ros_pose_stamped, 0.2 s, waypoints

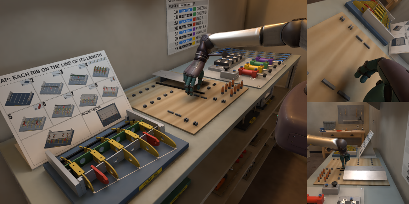R 562 -171 43, 6 3 -100, -5 100 2, 64, tips 15 7 125, 24 87 125, 6 84 126, -10 40 66, -21 39 59. Base. Camera 76 590 444, 63 -62 -46, -72 -69 -7
pose: {position: {x: 0.5623, y: -0.1707, z: 0.0428}, orientation: {x: -0.024, y: 0.999, z: 0.012, w: 0.030}}
gripper: {position: 0.0637}
thumb: {thumb_x: 0.0151, thumb_y: 0.0068, thumb_z: 0.1246}
index: {index_x: 0.0237, index_y: 0.0867, index_z: 0.1254}
middle: {middle_x: 0.0064, middle_y: 0.0843, middle_z: 0.1255}
ring: {ring_x: -0.0098, ring_y: 0.0403, ring_z: 0.0656}
little: {little_x: -0.0214, little_y: 0.0392, little_z: 0.0593}
base: {forward: 0.0000, left: 0.0000, turn_left: 0.000}

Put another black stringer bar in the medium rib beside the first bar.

pose: {position: {x: 0.5643, y: -0.1984, z: 0.0424}, orientation: {x: -0.033, y: 0.999, z: -0.004, w: 0.009}}
gripper: {position: 0.0433}
thumb: {thumb_x: 0.0150, thumb_y: 0.0173, thumb_z: 0.1246}
index: {index_x: 0.0237, index_y: 0.0747, index_z: 0.1254}
middle: {middle_x: 0.0064, middle_y: 0.0724, middle_z: 0.1255}
ring: {ring_x: -0.0098, ring_y: 0.0406, ring_z: 0.0655}
little: {little_x: -0.0209, little_y: 0.0395, little_z: 0.0585}
base: {forward: 0.0000, left: 0.0001, turn_left: 0.000}
